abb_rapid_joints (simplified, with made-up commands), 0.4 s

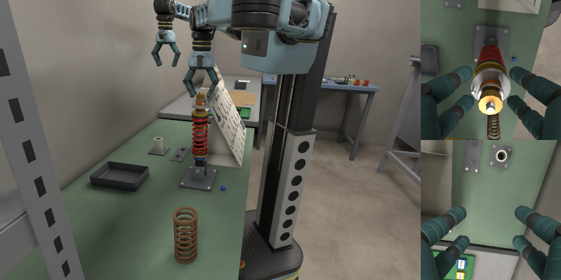R joints 115 70 -106 122 -78 92 -109, 396 -265 399, 0 0 -100, 94 -33 0, 50, tips 19 -33 131, 19 33 131, -19 33 131, -19 -33 131. L joints 94 35 -93 127 -88 88 -112, 330 65 337, -1 0 -100, -91 40 1, 37, tips 18 27 131, 19 -27 131, -19 -27 131, -19 27 131. Torso joints 808. Base. Camera 550 828 511, -29 -87 -40, -95 31 3
T_ROB_R: MoveAbsJ [115.5,69.8,-105.7,122.1,-78.4,92.4,-109.4], v10, fine, tool0;
T_ROB_R: g_MoveTo 49.5;
T_ROB_R: Set_thumb [18.7,-33.0,131.2];
T_ROB_R: Set_index [18.6,32.7,131.1];
T_ROB_R: Set_middle [-18.6,32.9,130.8];
T_ROB_R: Set_ring [-18.6,-32.8,131.2];
T_ROB_L: MoveAbsJ [93.7,35.0,-92.9,127.0,-87.8,87.6,-111.9], v10, fine, tool0;
T_ROB_L: g_MoveTo 37.3;
T_ROB_L: Set_thumb [18.4,26.8,131.0];
T_ROB_L: Set_index [18.6,-26.7,131.3];
T_ROB_L: Set_middle [-18.6,-27.2,131.1];
T_ROB_L: Set_ring [-18.6,27.1,131.3];
Set_torso [807.9];
Set_base [0.0,0.0,0.0];

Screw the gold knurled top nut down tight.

T_ROB_R: MoveAbsJ [115.6,69.7,-105.6,122.1,-78.3,92.5,-109.4], v10, fine, tool0;
T_ROB_R: g_MoveTo 50.0;
T_ROB_R: Set_thumb [18.7,-32.7,130.5];
T_ROB_R: Set_index [18.6,33.1,131.1];
T_ROB_R: Set_middle [-18.6,32.7,130.8];
T_ROB_L: MoveAbsJ [94.1,34.9,-93.2,123.9,-87.7,87.4,-61.0], v40, fine, tool0;
T_ROB_L: g_MoveTo 37.5;
T_ROB_L: Set_index [18.6,-26.8,131.2];
T_ROB_L: Set_middle [-18.6,-26.7,131.3];
T_ROB_L: Set_ring [-18.6,26.6,131.3];
